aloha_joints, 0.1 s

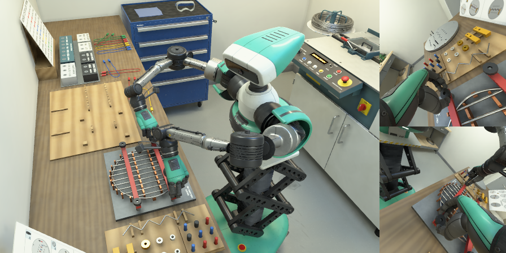R joints 108 54 -99 97 129 -72 -70, 467 -144 62, 0 0 -100, -29 96 0, 21, tips 14 29 124, 24 65 125, 5 65 125, -9 40 58, -21 40 53. L joints 127 28 -120 102 97 -104 157, 476 175 65, 0 0 -100, 4 -100 0, 21, tips 16 -30 124, 24 -65 125, 6 -65 125, -10 -41 58, -21 -40 53. Torso joints 213. Base. Camera 689 890 965, -28 -73 -63, -94 35 1
[2.221, 0.494, -2.103, 1.789, 1.690, -1.820, 2.736, 0.22, 0.016, -0.030, 0.124, 0.024, -0.065, 0.125, 0.006, -0.065, 0.125, -0.010, -0.041, 0.058, -0.021, -0.040, 0.053, 1.880, 0.943, -1.729, 1.699, 2.251, -1.262, -1.230, 0.22, 0.014, 0.029, 0.124, 0.024, 0.065, 0.125, 0.005, 0.065, 0.125, -0.009, 0.040, 0.058, -0.021, 0.040, 0.053, 0.213, 0.000, 0.000, 0.000]

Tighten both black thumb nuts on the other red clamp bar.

[2.246, 0.521, -2.120, 1.864, 1.608, -1.765, 2.615, 0.06, 0.017, -0.052, 0.115, 0.022, -0.054, 0.121, 0.006, -0.054, 0.120, -0.010, -0.042, 0.056, -0.021, -0.041, 0.051, 1.893, 0.997, -1.746, 1.770, 2.200, -1.154, -1.063, 0.06, 0.016, 0.045, 0.119, 0.022, 0.055, 0.122, 0.006, 0.057, 0.122, -0.010, 0.041, 0.056, -0.021, 0.041, 0.052, 0.214, 0.000, 0.000, 0.000]
